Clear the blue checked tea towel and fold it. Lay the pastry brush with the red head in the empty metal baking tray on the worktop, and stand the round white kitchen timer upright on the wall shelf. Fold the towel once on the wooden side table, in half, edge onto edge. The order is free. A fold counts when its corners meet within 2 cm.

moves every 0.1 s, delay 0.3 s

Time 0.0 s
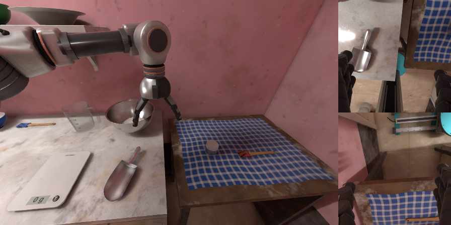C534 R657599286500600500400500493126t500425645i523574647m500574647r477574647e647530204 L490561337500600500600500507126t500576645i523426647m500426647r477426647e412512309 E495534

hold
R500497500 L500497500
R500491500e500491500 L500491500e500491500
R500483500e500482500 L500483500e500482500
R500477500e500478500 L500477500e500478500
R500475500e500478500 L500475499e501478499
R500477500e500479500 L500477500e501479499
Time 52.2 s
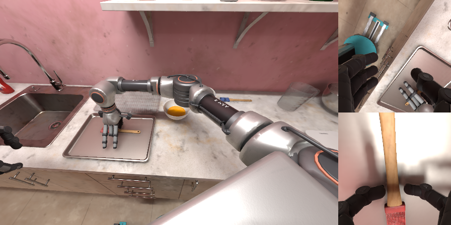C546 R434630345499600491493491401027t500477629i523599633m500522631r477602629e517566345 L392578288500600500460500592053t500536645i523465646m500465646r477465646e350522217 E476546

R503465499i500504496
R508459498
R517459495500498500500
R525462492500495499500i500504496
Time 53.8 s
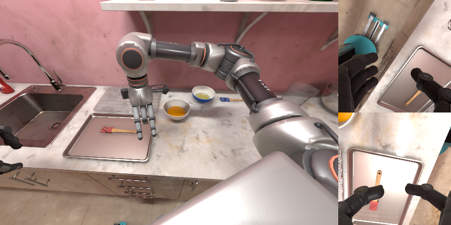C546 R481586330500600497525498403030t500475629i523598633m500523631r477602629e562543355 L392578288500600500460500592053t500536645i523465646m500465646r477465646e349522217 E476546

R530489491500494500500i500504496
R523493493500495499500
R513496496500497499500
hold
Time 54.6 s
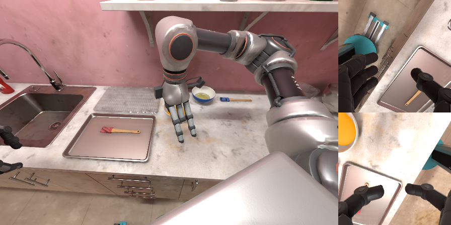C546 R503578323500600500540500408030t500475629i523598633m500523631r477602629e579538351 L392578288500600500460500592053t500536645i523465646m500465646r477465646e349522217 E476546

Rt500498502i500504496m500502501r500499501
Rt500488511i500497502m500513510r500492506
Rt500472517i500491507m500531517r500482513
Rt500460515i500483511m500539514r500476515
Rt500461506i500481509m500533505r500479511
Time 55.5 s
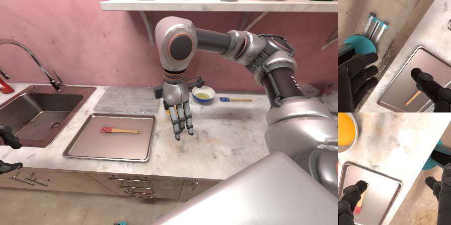C546 R503578323500600500540500408108t500438648i523581645m500563648r477580644e579538351 L392578288500600500460500592053t500536645i523465646m500465646r477465646e350522217 E476546

R500500501 L500500501 B500499500
B499497499
B497494498
B495490497
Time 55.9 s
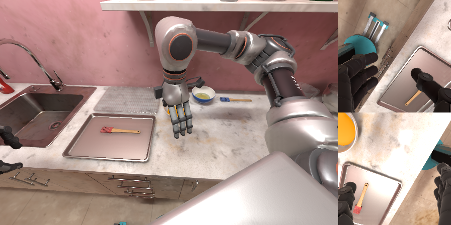C546 R503578323500600500540500408126t500426645i523574647m500573647r477574646e579538351 L392578288500600500460500592053t500536645i523465646m500465646r477465646e350522217 E476546

B493486497
B491483496
B490480495
B488476494
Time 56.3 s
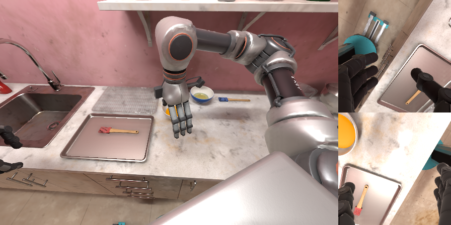C546 R504578323500600500540500408126t500424645i523574647m500574646r477574646e581538351 L392578288500600500460500592053t500536645i523465646m500465646r477465646e351522217 E476546

B486473493
B486470492
B485468492
B482465491
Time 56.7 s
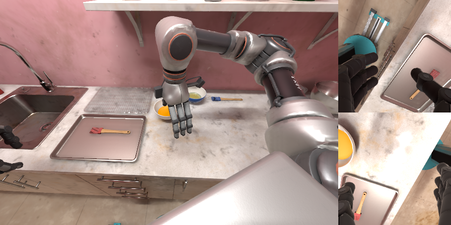C546 R504578323500600500540500408126t500424645i523574647m500574646r477574646e580538351 L392578288500600500460500592053t500536645i523465646m500465646r477465646e350521217 E476546

B481461490
B481457490
B480455489
B479453488
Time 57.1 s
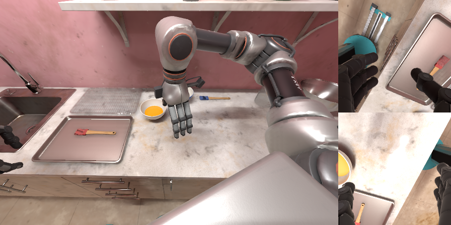C546 R504578323500600500540500408126t500424645i523574647m500574646r477574646e583538351 L392578288500600500460500592053t500536645i523465646m500465646r477465646e353521218 E476546

B478450488
B478447487
B478444486
B477442486
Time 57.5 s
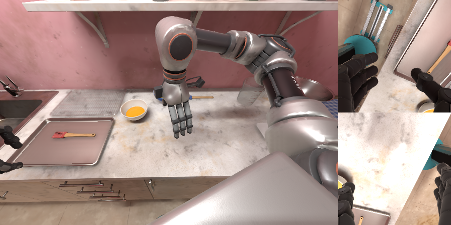C546 R503578323500600500540500408126t500424645i523574647m500574646r477574646e583538351 L392578288500600500460500592053t500536645i523465646m500465646r477465646e353521218 E476546

B476440486
B477438485
B478436485
B477435485
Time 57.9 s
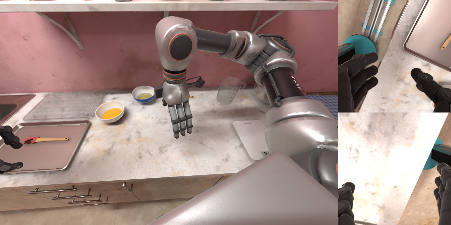C546 R503578323500600500540500408126t500424645i523574647m500574646r477574646e584538351 L392578288500600500460500592053t500536645i523465646m500465646r477465646e353521218 E476546

B477433484
B479432484
B479431484
B479430484
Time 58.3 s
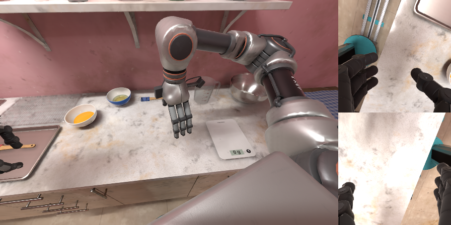C546 R504578323500600500540500408126t500424645i523574647m500574646r477574646e585538351 L392578288500600500460500592053t500536645i523465646m500465646r477465646e354521218 E476546

B480428483
B481428483
B482428484
R500500500 B483428484
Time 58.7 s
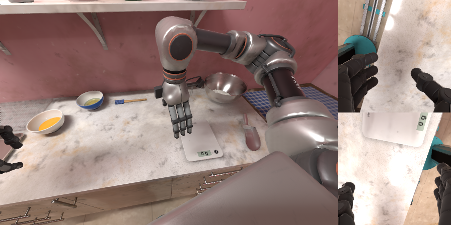C546 R504578323500600500540500408126t500424645i523574647m500574646r477574646e585538352 L392578288500600500460500592053t500536645i523465646m500465646r477465646e354522219 E476546

B484429484
B485429484
B486429484
B487430484
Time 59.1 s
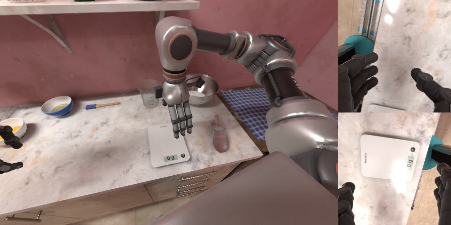C546 R503578323500600500540500408126t500424645i523574647m500574646r477574646e584538352 L392578288500600500460500592053t500536645i523465646m500465646r477465646e353521219 E476546

B489432484
B490433484
B490434485
B491436486
